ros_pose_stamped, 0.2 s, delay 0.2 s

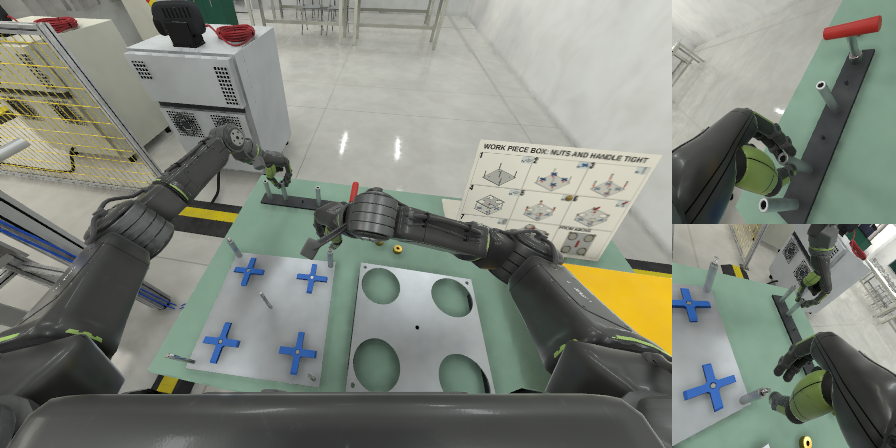R 404 16 141, 5 1 -100, 83 55 4, 19, tips 15 30 124, 24 64 125, 6 65 125, -10 40 66, -21 39 60. L 663 179 89, -1 -1 -100, -69 73 0, 7, tips 15 -35 123, 24 -57 125, 6 -58 125, -10 -40 62, -21 -40 56. Base. Head 0 52. Camera 100 1 590, 62 0 -79, 0 -100 0
right_pose: {position: {x: 0.4042, y: 0.0163, z: 0.1408}, orientation: {x: 0.473, y: 0.881, z: 0.015, w: 0.019}}
right_gripper: {position: 0.0195}
right_thumb: {thumb_x: 0.0154, thumb_y: 0.0297, thumb_z: 0.1240}
right_index: {index_x: 0.0237, index_y: 0.0638, index_z: 0.1249}
right_middle: {middle_x: 0.0063, middle_y: 0.0646, middle_z: 0.1254}
right_ring: {ring_x: -0.0097, ring_y: 0.0402, ring_z: 0.0656}
right_little: {little_x: -0.0214, little_y: 0.0388, little_z: 0.0595}
left_pose: {position: {x: 0.6630, y: 0.1787, z: 0.0892}, orientation: {x: 0.369, y: -0.930, z: 0.003, w: 0.007}}
left_gripper: {position: 0.0068}
left_thumb: {thumb_x: 0.0150, thumb_y: -0.0355, thumb_z: 0.1234}
left_index: {index_x: 0.0239, index_y: -0.0567, index_z: 0.1249}
left_middle: {middle_x: 0.0060, middle_y: -0.0578, middle_z: 0.1247}
left_ring: {ring_x: -0.0100, ring_y: -0.0402, ring_z: 0.0618}
left_little: {little_x: -0.0212, little_y: -0.0396, little_z: 0.0561}
base: {forward: 0.0000, left: 0.0000, turn_left: 0.000}
head: {pan: -0.001, tilt: 0.902}

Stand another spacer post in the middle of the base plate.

right_pose: {position: {x: 0.4039, y: 0.0164, z: 0.1410}, orientation: {x: 0.473, y: 0.881, z: 0.015, w: 0.020}}
right_gripper: {position: 0.0190}
right_thumb: {thumb_x: 0.0154, thumb_y: 0.0291, thumb_z: 0.1241}
right_index: {index_x: 0.0236, index_y: 0.0631, index_z: 0.1249}
right_middle: {middle_x: 0.0064, middle_y: 0.0643, middle_z: 0.1255}
right_ring: {ring_x: -0.0097, ring_y: 0.0403, ring_z: 0.0658}
right_little: {little_x: -0.0210, little_y: 0.0391, little_z: 0.0596}
left_pose: {position: {x: 0.6627, y: 0.1790, z: 0.1382}, orientation: {x: 0.368, y: -0.930, z: 0.003, w: 0.006}}
left_gripper: {position: 0.0000}
left_thumb: {thumb_x: 0.0161, thumb_y: -0.0464, thumb_z: 0.1195}
left_index: {index_x: 0.0225, index_y: -0.0489, index_z: 0.1230}
left_middle: {middle_x: 0.0058, middle_y: -0.0509, middle_z: 0.1219}
left_ring: {ring_x: -0.0099, ring_y: -0.0412, ring_z: 0.0573}
left_little: {little_x: -0.0209, little_y: -0.0404, little_z: 0.0526}
